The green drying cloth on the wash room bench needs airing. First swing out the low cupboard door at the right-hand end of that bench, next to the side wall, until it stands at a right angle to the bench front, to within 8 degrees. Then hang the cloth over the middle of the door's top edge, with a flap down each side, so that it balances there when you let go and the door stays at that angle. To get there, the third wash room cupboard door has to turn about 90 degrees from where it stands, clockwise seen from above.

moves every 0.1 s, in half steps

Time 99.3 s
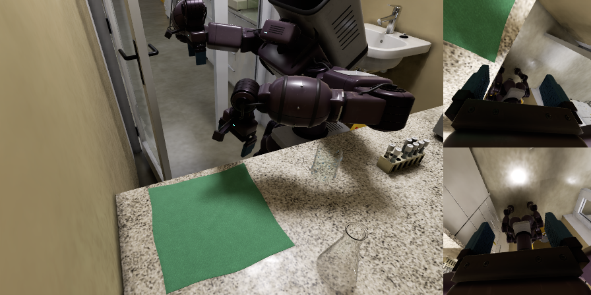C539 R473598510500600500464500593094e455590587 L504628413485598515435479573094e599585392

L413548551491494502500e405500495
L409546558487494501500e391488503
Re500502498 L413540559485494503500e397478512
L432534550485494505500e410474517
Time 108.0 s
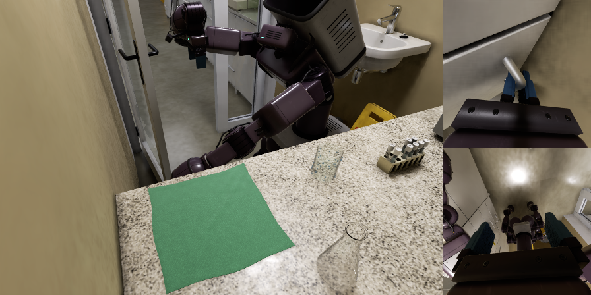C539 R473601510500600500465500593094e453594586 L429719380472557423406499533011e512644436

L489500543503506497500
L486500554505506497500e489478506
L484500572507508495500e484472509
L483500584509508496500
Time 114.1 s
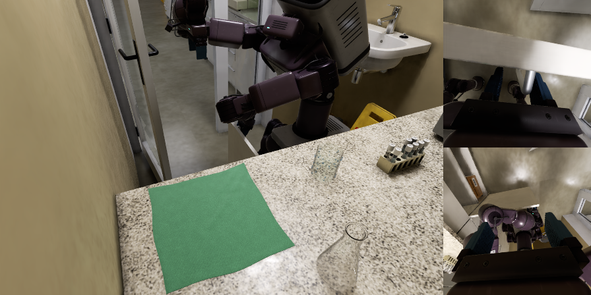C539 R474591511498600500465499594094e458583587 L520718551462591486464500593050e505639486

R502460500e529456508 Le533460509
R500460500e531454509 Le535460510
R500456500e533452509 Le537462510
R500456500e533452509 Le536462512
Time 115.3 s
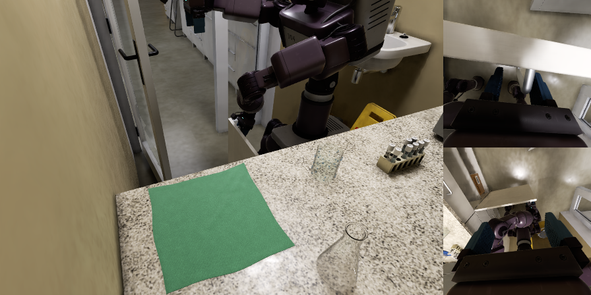C539 R473569511499600500465499593094e477556591 L520718550462591486464500593050e527618494

Re508492500 L498496500
R498498498500500500500 L500496500
R498500498 L500498500
hold
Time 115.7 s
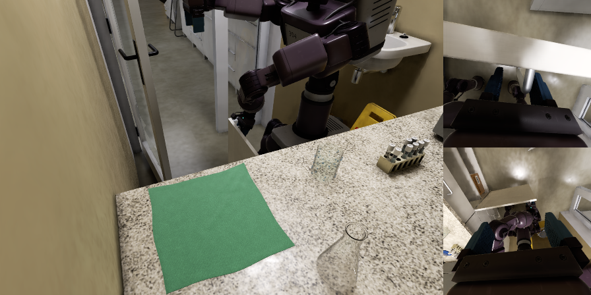C539 R472569510500600501464499593094e478556591 L520718551462592486464500593050e528617494

hold
hold
L500490500
L500478500
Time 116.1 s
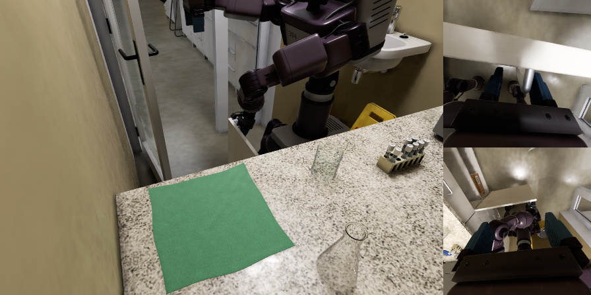C539 R473568510499600500464499593094e478555591 L520717551462591486464500593050e528617494

L502458500
L504440501e479458491
L506422501e475444491
L506408501e476436487
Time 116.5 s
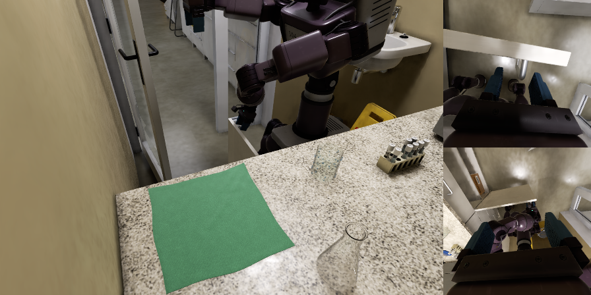C539 R473568510499600500464499593094e478556591 L521705551462591486464499593050e524608492

L503404497e478432481
L499408487500500500503e481430473
L490418473500500498500e484434460
L479430456501500496497e489436446
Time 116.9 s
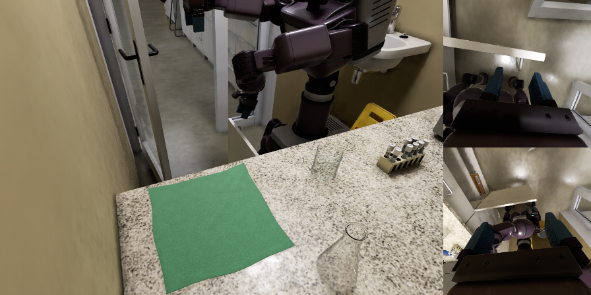C539 R473568510499600500464499593094e478555591 L520685548462592487465499594050e520594486

L469446438502500492500e497440430
L459458425502498492493e504442419
L453464416502498492500e511444414
L452468412502500492500e517446414
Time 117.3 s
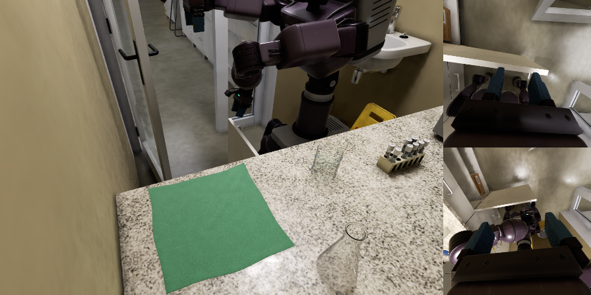C539 R473568510499600500464499593094e478555591 L512675533467594488464500593046e520581469

L450470411502500492500e522446417
L452470412502500490497e527450422
L452468412502500490500e530450427
L452468412504500493500e533452434
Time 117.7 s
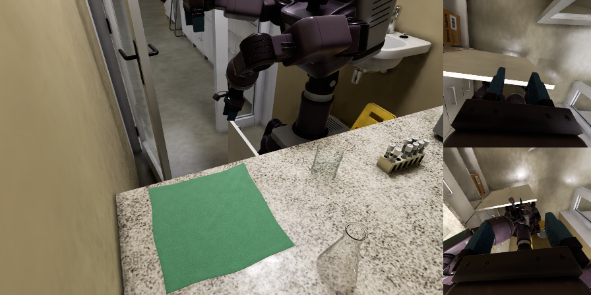C539 R473568510499600500464499593094e478555591 L502668514473596490465500594043e526570452

L452468412504500493500
L454466410502500492497
L458464411502500492500
L462462410502500492500
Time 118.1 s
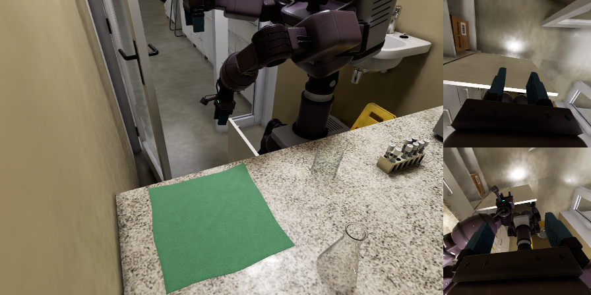C539 R473568510499600500464499593094e478555591 L492661494479597492465500594040e534561439

L469460409502500492500e541464452
L476456407504500493500e543466454
L479454407504500493500
L484454406502500492500
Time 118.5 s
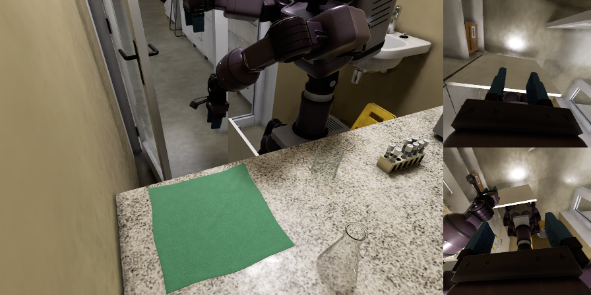C539 R473568510499600500464499593094e478555591 L486652474484599495465499594040e544555429

L484454406502502492500
L484454406502502492500
L484454406502500492500e539486472
L484452406502500492500e534486477
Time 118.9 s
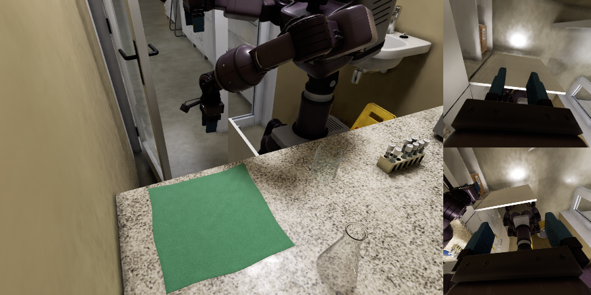C539 R473568510499600500464499593094e478555591 L483642454490599496466500594040e553552420

L481452408501502494500e531490478
L483454408501502494500e525498481
L482454406502500492500e521498486
L484454406504500493500e514500491
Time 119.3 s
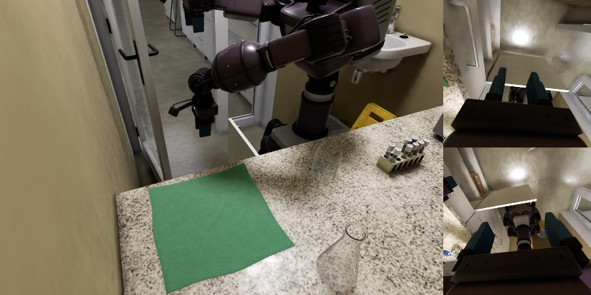C539 R472568510499600500464499593094e478555591 L479631433495600498466500594040e559550416

L486462407503500495500e508504493
L490474404501500494500
L495488401
L500498400498500498500
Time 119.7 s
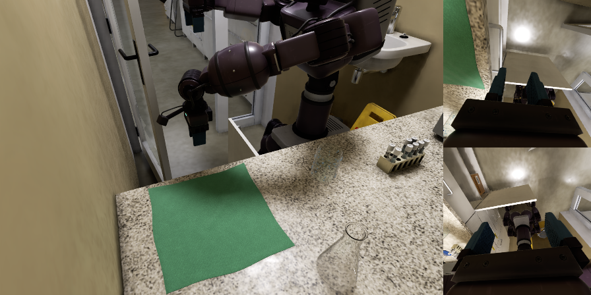C539 R472568510499600500464499593094e478556591 L477625412499600500467499594040e560553415

L505512403
L507524405500500500500e495530497
L509534414e492532498
L510534428
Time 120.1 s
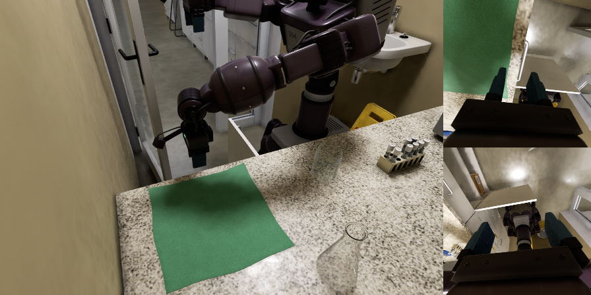C539 R473568510499600500464499593094e478556591 L479629392499600500467499594040e559560414

L510532447
L508528463
L505522479
L503516488
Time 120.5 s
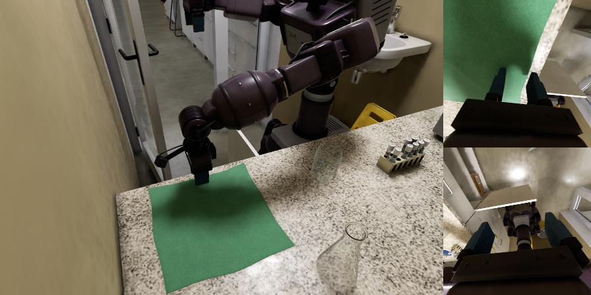C539 R473568510499600500464499593094e478555591 L481636383499600500467500594040e558566414

hold
hold
L500500500
hold
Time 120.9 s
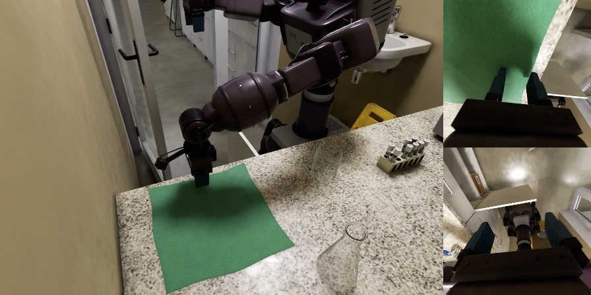C539 R473568510499600500464499593094e478555591 L481636382499600500467500594040e558566414

hold
L500504500
L502508500500502498500
L502512498
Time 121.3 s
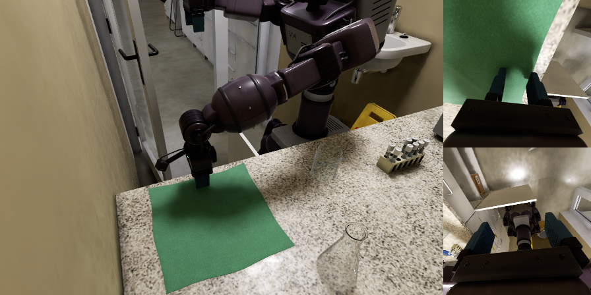C539 R473568510499600500464499593094e478555591 L481638382500600500467500595040e558567414

L500512498
L500512500
L502512500
L502512500
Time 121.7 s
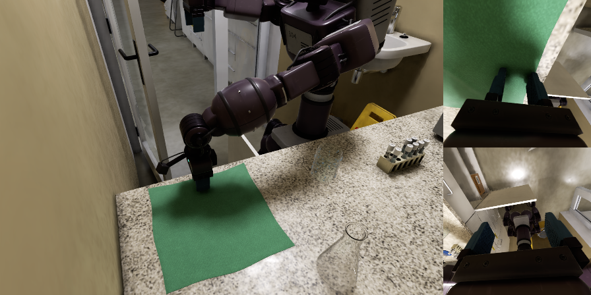C539 R473568510499600500464499593094e478555591 L482640382500600500468500595040e558568414

L500512500
L500512500
L500512500
L500500500
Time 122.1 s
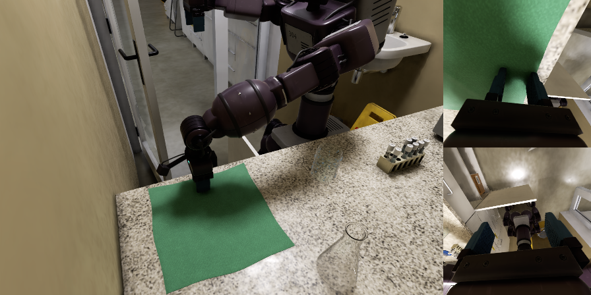C539 R473568511499600500464499593094e478555591 L482641382500600500467500595040e558570414

hold
hold
hold
hold
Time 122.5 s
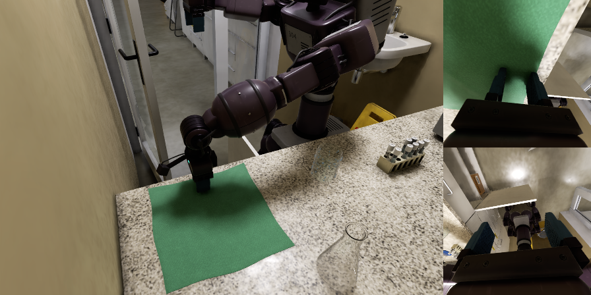C539 R473568510499600500464499593094e478555591 L481641382500600500468500595040e558569414

hold
L500502498
L500504498
hold
L500506500
L500506500500500500492
hold
L500508500
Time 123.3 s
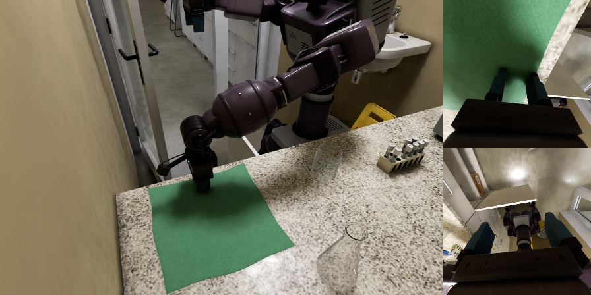C539 R473568510499600500464499593094e478555591 L482641382500600500468499595039e558570414

hold
L500506498498500498492
hold
L500506498500500498492
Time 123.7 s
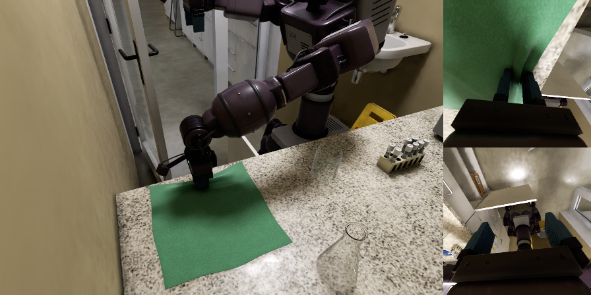C539 R473568511499600500464499593094e478556591 L481641382500600500468500595018e557570414

L500508498500500500500
L502506498498500500493
hold
L500506498500500498496
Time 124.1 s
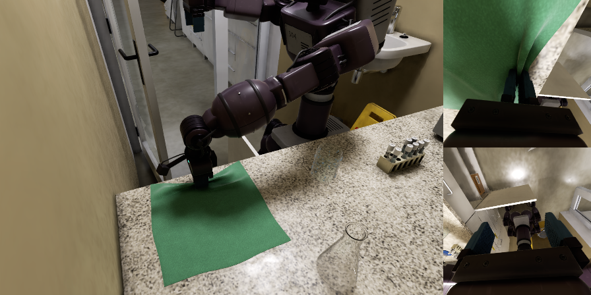C539 R473568510499600500464499593094e478555591 L481641382500600500468500595007e558569414

hold
hold
hold
L500508498500500500497
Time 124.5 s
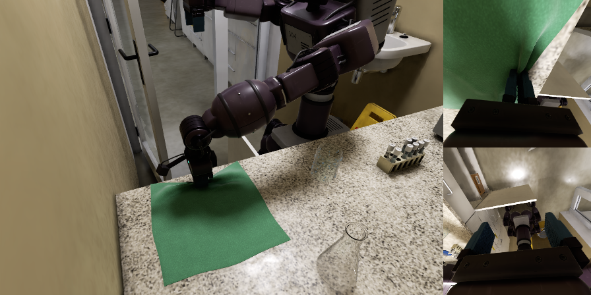C539 R473568510499600500464499593094e478555591 L481641382500600500468500595003e557570414

hold
L502508498500500500497
hold
hold
L500498500
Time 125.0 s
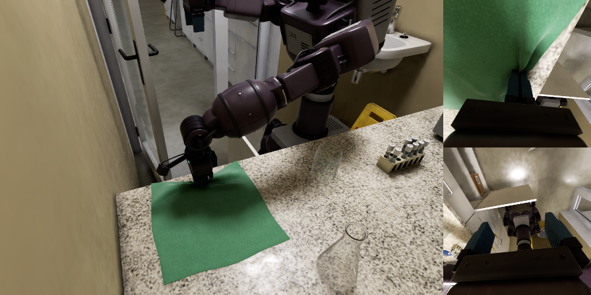C539 R473568511499600500464499593094e478555591 L481641382500600500468499595002e558570414

L500494498
L500476498
L500452500
L500428502
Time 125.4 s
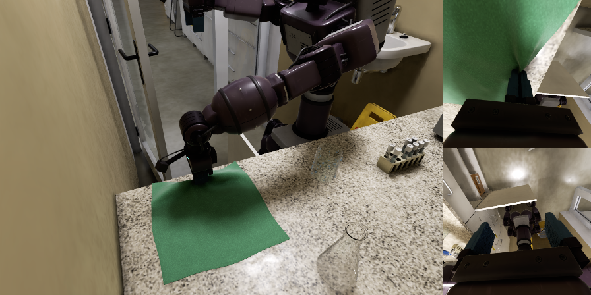C539 R473568510499600500464499593094e478555591 L481636382500600500468500595002e559567413

L500414500
L500400500e508448502
L500392500e505444507
L500388500
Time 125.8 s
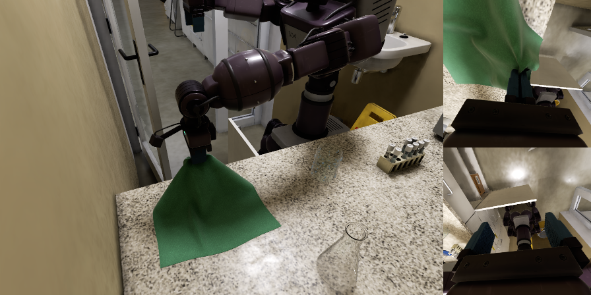C539 R473568510499600500464499593094e478555591 L481615382500600500468499595002e561556413

L500392500498500498500
L500404500
L498418500
L500440500
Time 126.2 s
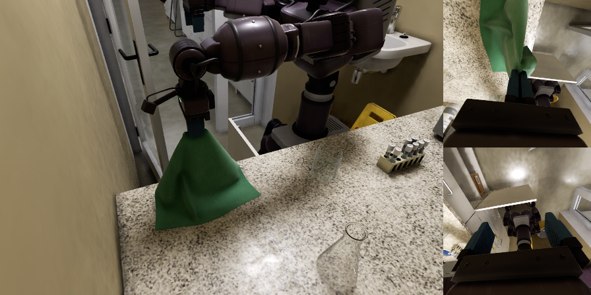C539 R473568510499600500464499593094e478555591 L482593382501600500468500595002e561548416

L500462500
L498484500
L498496500
hold
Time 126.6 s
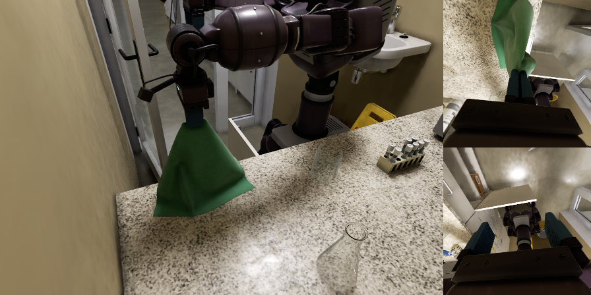C539 R473568510499600500464499593094e478555591 L481588382501600500468500595002e560547417

hold
hold
hold
hold
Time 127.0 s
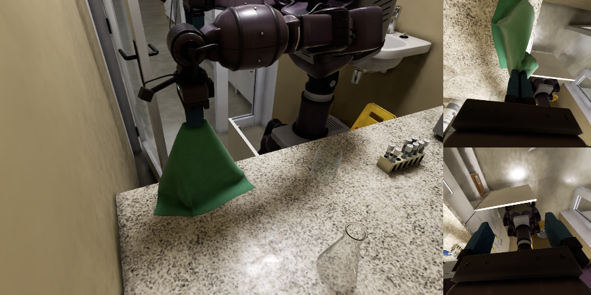C539 R473568510499600500464499593094e478555591 L482588382501600500468500595002e560547417

hold
hold
hold
hold
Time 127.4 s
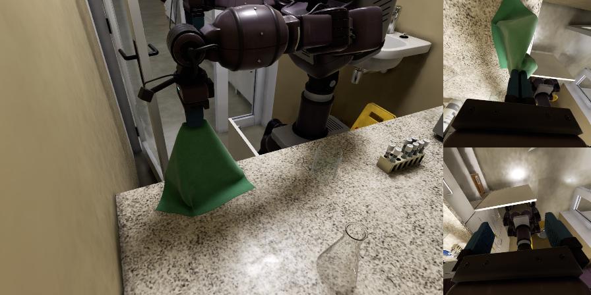C539 R473568510499600500464499593094e478555591 L482588382501600500468500595002e560547417

hold
hold
hold
hold
